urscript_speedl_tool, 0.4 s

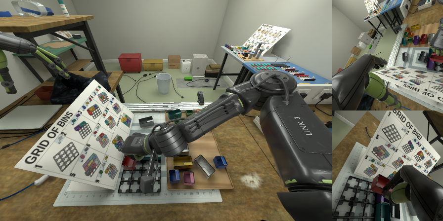R -118 419 178, -14 99 8, -95 -15 28, 0, tips 15 38 125, 17 51 125, 6 45 64, -10 41 58, -22 41 52. L -349 156 278, 0 100 0, -69 0 -72, 96, tips 15 12 123, 21 -106 124, 4 -106 125, -13 -107 122, -28 -104 102. Base. Camera 542, 0 69 72, 100 0 0

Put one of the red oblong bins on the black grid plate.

speedl(in_tool([0.061, 0.037, 0.053, -0.01, 0.07, -0.39]), a=5) # right
rq_move(255) # right
set_thumb([0.000, 0.000, 0.000]) # right
set_index([0.000, 0.000, 0.000]) # right
set_middle([0.000, 0.000, 0.000]) # right
set_ring([0.000, 0.000, 0.000]) # right
set_little([0.000, 0.000, 0.000]) # right
speedl(in_tool([0.000, 0.000, 0.000, 0.00, 0.00, 0.00]), a=5) # left
rq_move(0) # left
set_thumb([0.000, 0.000, 0.000]) # left
set_index([0.000, 0.000, 0.000]) # left
set_middle([0.000, 0.000, 0.000]) # left
set_ring([0.000, 0.000, 0.000]) # left
set_little([0.000, 0.000, 0.000]) # left
set_base([0.000, 0.000, 0.000])
